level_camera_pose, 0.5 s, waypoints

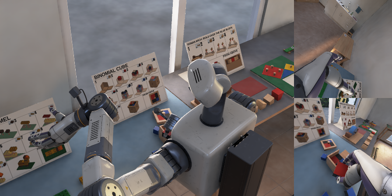R 128 1354 1398, -29 94 20, 58 0 81, 27, tips 15 16 124, 15 70 126, 6 45 63, -10 42 56, -22 42 51. L -327 870 925, -77 34 54, 43 -35 83, 96, tips 15 12 123, 21 -106 124, 4 -106 125, -13 -107 122, -28 -104 102. Base. Camera 2225, 1 63 78, 100 -1 0
R532838600471594520558500581027t500500500i500500500m500500500r500500500l500500500 L418717481423534554543465583096t500500500i500500500m500500500r500500500l500500500 B500500500

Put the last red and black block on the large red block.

R539845619481594529584500555011t502519497i502482496r500501500 L418718481
